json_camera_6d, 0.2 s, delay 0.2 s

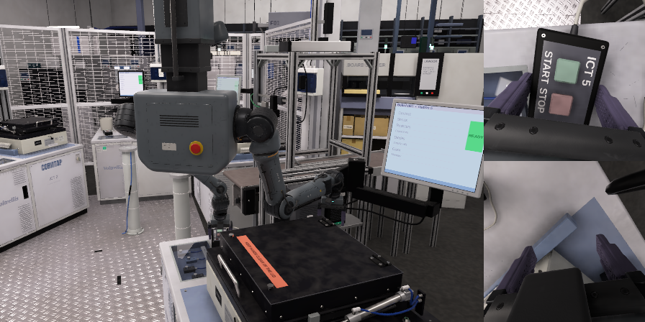R 407 278 1772, 0 96 27, 97 6 -22, 94. L -111 384 1990, -2 86 50, 100 -2 7, 94. Base. Camera 924, 0 -96 -27
{"right": {"position": [0.407, 0.278, 1.772], "rotation": [0.229, -0.261, 0.938, 0.973, 0.059, -0.221], "gripper": 0.094}, "left": {"position": [-0.111, 0.384, 1.990], "rotation": [-0.072, -0.504, 0.861, 0.997, -0.021, 0.071], "gripper": 0.094}, "base": [0.000, 0.000, 0.000]}

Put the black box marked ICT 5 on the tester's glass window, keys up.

{"right": {"position": [0.407, 0.278, 1.772], "rotation": [0.229, -0.261, 0.938, 0.973, 0.059, -0.221], "gripper": 0.094}, "left": {"position": [-0.111, 0.384, 1.990], "rotation": [-0.072, -0.504, 0.860, 0.997, -0.022, 0.071], "gripper": 0.080}, "base": [0.000, 0.000, 0.000]}
